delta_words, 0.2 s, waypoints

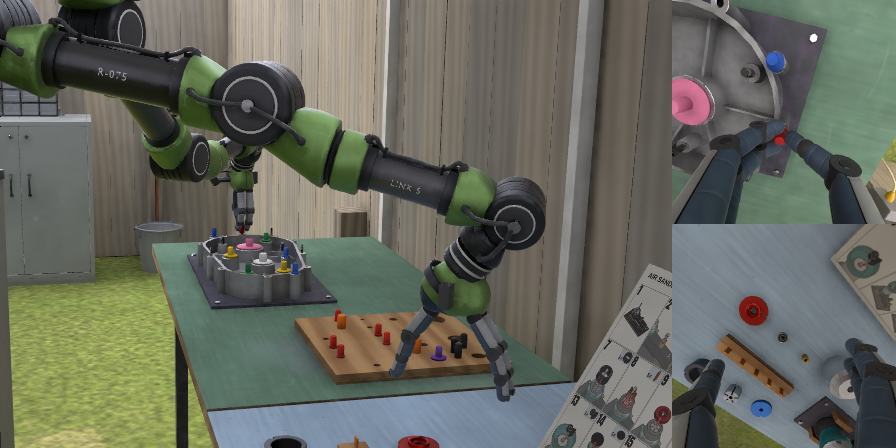R 160 434 1145, 0 100 -1, 90 0 -44, 126, tips 0 -75 146, 12 74 147, -12 74 147. L -226 480 2303, 2 100 -7, -39 7 92, 0, tips 0 9 145, 12 -8 146, -12 -8 147. Base. Camera 567, 1 20 98, 100 -3 0

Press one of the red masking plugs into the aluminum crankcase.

R near 1 tipaway 0 L down 4 tipaway 0 open 1t500496498i500503499m500504498 B500500500
